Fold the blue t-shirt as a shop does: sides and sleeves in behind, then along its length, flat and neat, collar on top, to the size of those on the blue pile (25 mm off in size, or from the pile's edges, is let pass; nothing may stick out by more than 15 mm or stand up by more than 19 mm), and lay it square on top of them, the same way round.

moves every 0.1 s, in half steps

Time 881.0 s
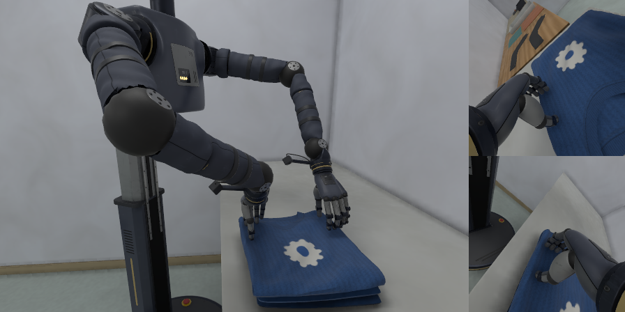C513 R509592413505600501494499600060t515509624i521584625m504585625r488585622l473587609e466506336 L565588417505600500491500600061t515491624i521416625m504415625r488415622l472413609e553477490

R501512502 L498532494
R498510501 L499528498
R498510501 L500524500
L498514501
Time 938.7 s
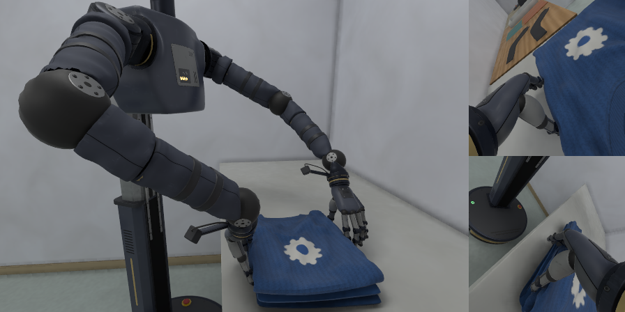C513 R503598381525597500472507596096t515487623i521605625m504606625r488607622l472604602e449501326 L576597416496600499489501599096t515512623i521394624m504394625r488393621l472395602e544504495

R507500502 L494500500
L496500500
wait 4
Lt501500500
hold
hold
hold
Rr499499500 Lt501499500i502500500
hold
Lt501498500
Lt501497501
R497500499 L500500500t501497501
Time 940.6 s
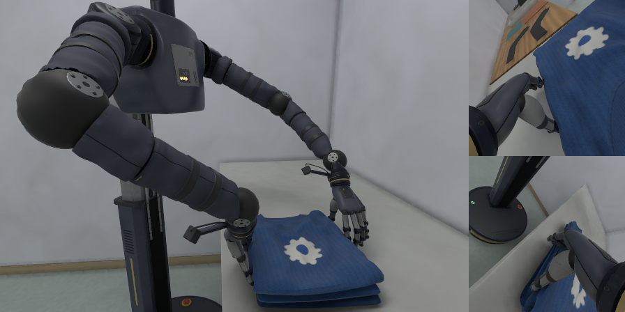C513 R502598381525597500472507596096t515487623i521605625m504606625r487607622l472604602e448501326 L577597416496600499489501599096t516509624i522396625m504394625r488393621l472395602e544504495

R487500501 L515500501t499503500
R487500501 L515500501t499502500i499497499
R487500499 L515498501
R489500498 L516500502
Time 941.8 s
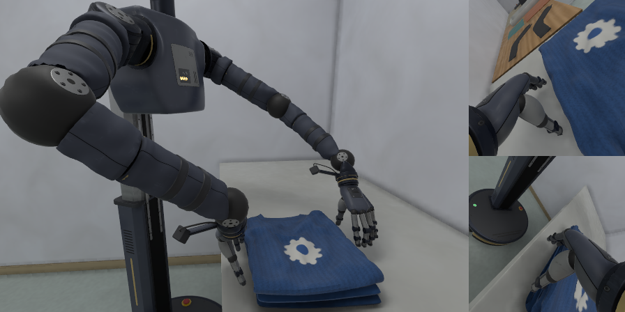C513 R498598381525597500472507596096t515487623i521605625m504606625r487607622l472604602e445500324 L584597416496600499489501599096t515512623i521394624m504394625r488393621l472395602e542506490

R500474500 L509484522493500498500
R502466499500502504500 L512478532489502498500
R503462501502502506500 L512478536487502499500
R503462501502504506500 L513478540486502497500
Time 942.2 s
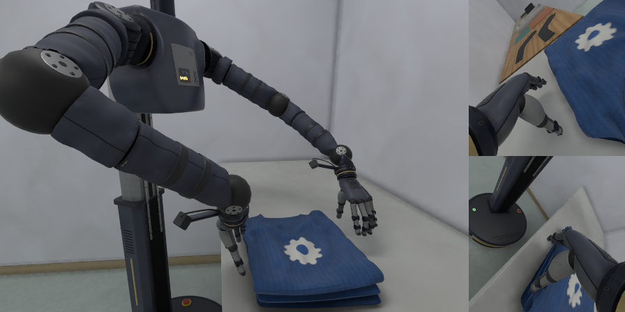C513 R498590381522598501474505596096t515487623i521605625m504606625r487607622l472604602e444496323 L586592423498600490490509599096t515512623i521394624m504394625r488393621l472395602e543505500

R503464501502504506500 L512478542486502497500
R504470500503504507500 L512478549484502498500
R506476500505506509500 L512480553482502498500
R515482501505508509500 L512484558482502498500
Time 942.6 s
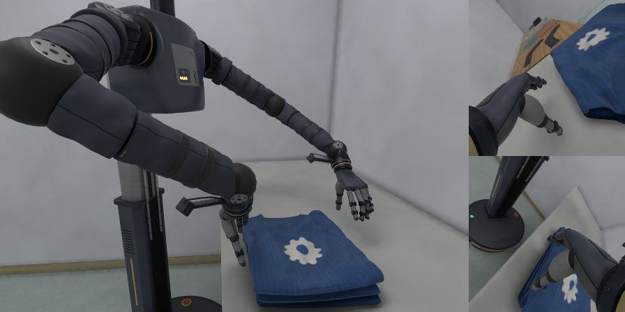C513 R499584381517599503478501597096t515487623i521605625m504606625r487607622l472604602e444493321 L589588433500598478492522597096t515512623i521394624m504394625r488393621l472395602e542507513

R523484504506508510500 L512486558480502499500
R532484505506508510500 L510490560480502499500
R539486506506508510500 L511490562480504497500
R545488506506508510500 L509490561481504496500
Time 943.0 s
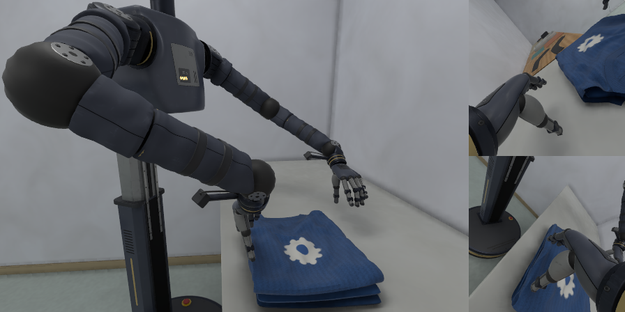C513 R506581382509599507484495599096t515487623i521605625m504606625r487607622l472604602e449494323 L592585445501593464495536593096t515512623i521394624m504394625r488393621l472395602e537510523

R550490507506508510500e544506515 L508492559482502498500
R552492508505508509500 L507494557483502500500
R553494510505506509500 L504496554483502500500
R552496508505506509500 L502498551485502499500
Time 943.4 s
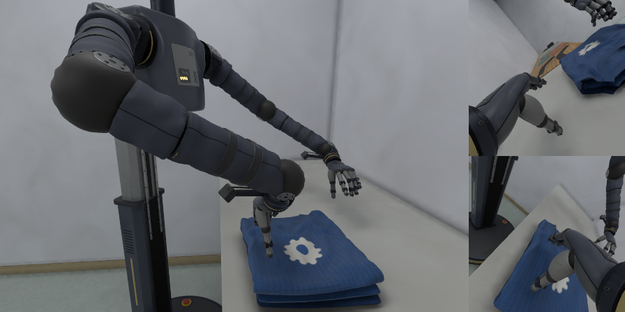C513 R517579384503599511490489599096t515487623i521605625m504606625r487607622l472604602e458496327 L593583457501588452496548588096t515512623i521394624m504394625r488393621l472395602e534512527

R550496507505506507500 L503498546487502499500
R543498507504506505500 L500500539489502500500
R536500505503504503500 L500500532491502499500
R520500503 L500500517
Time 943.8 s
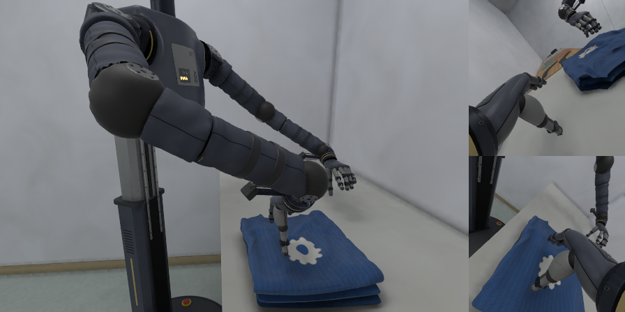C513 R526579385499599514493486599096t515487623i521605625m504606625r487607622l472604602e465499331 L593583465501584446498554584096t515512623i521394624m504394625r488393621l472395602e533514527

R507500502
R500500500500500500500 L499500498
hold
R500500500500502500500
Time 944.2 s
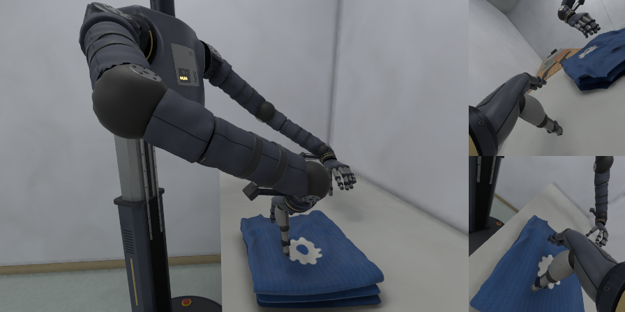C513 R526579385499599514494486599096t515487623i521605625m504606625r487607622l472604602e466499332 L593583465501584446498554584096t515512623i521394624m504394625r488393621l472395602e533514527

R507498502498506501500
R513496501496512501500
R518494502494514502500e510488498
R518494502494516502500
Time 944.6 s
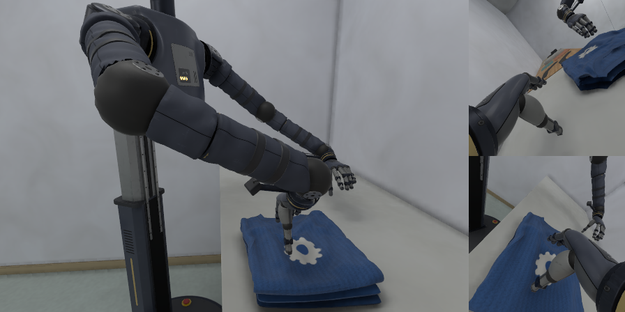C513 R529578385499599511501489599096t515487623i521605625m504606625r487607622l472604602e467498331 L593583465501584446498554584096t515512623i521394624m504394625r488393621l472395602e533514527

R520492503494518502500
R522494502493520505500
R525494503493520503500
R527494503493522503500
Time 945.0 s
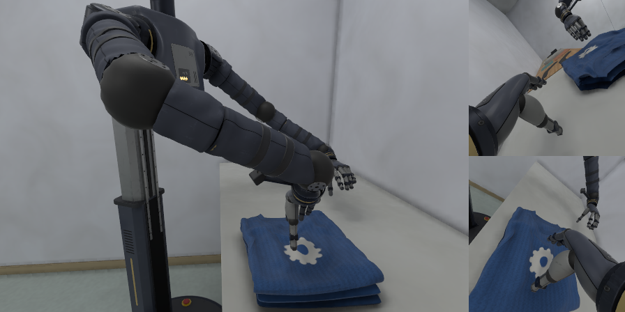C513 R533577386498600507515494599096t515487623i521605625m504606625r487607622l472604602e469496332 L593583465501584446498554584096t515512623i521394624m504394625r488393621l472395602e533514527

R527494503493524503500
R529494504493524503500
R529494504491526504500
R529496504491526504500e524478506
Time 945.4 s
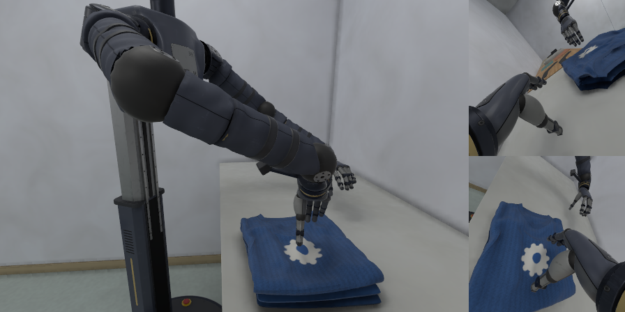C513 R539576386495600501534500594096t515487623i521605625m504606625r487607622l472604602e472494332 L593583465501584446498554584096t515512623i521394624m504394625r488393621l472395602e533514527

R531496503491528504500
R534496504491528504500
R534498504491528504500
R536498503491530504500
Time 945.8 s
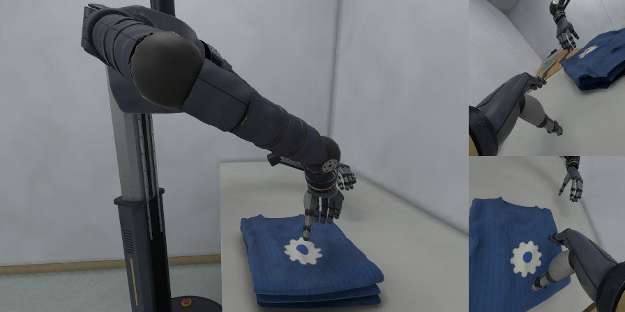C513 R547576387491599495555509583096t515487623i521605625m504606625r487607622l472604602e478489335 L593583465501584446498554584096t515512623i521394624m504394625r488393621l472395602e533514527

R533498502490530506500
R536498503490530508500
R537500503492530507500
R537502503493530509500
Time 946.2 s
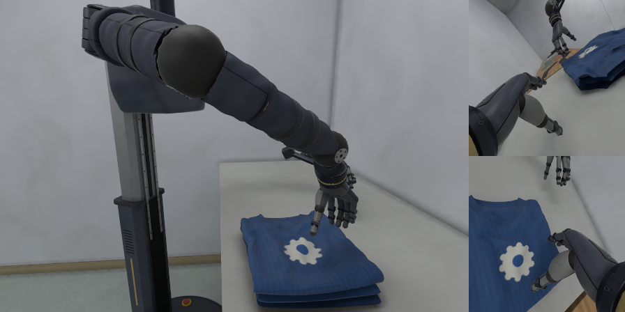C513 R555575387484598492571518568096t515487623i521605625m504606625r487607622l472604602e485486339 L593583465501584446498554584096t515512623i521394624m504394625r488393621l472395602e533514527

R541502501494530511500e540490536
R542504503495530510500e539490539
R542504503495528510500e536498542
R541506501494528511500
